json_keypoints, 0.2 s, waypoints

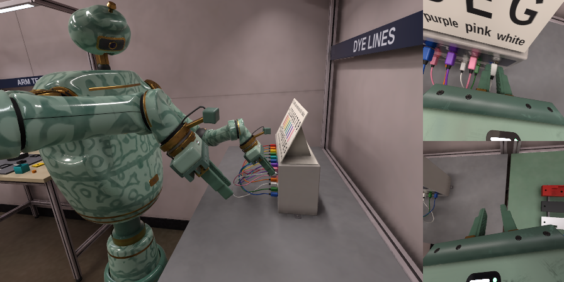R 444 -232 307, 59 17 -79, 26 -97 -1, 30. L 541 185 159, 61 1 -79, 0 -100 -1, 13. Base. Camera 531 -637 528, -25 93 -28, 97 23 -8
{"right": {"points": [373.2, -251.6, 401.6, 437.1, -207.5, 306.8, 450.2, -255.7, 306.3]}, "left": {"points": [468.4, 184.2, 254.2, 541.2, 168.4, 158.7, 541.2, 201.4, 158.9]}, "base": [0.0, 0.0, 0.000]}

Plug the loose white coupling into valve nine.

{"right": {"points": [374.8, -251.5, 401.0, 438.7, -207.5, 306.1, 451.7, -255.7, 305.6]}, "left": {"points": [476.9, 185.2, 254.0, 550.8, 176.1, 159.3, 550.7, 196.1, 159.4]}, "base": [0.1, 0.0, 0.000]}
